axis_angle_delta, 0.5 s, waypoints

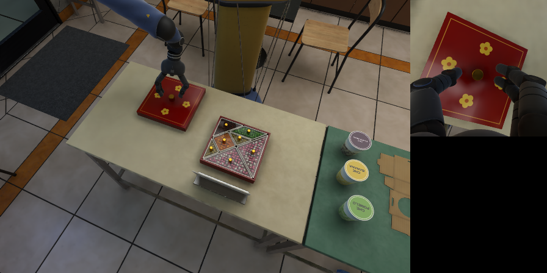R 472 -394 891, 36 -15 -92, -7 -99 14, 72, tips 0 -48 177, 15 46 178, -15 47 178. Base. Camera 1228 -213 1817, -48 -1 -88, -1 100 0

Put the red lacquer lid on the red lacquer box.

position: 0.1 -0.1 -2.7; gripper: 4.3; thumb: 0.0 1.6 0.0; index: 0.0 -1.5 0.0; middle: 0.0 -1.5 0.0
base: 0.0 0.0 0.0
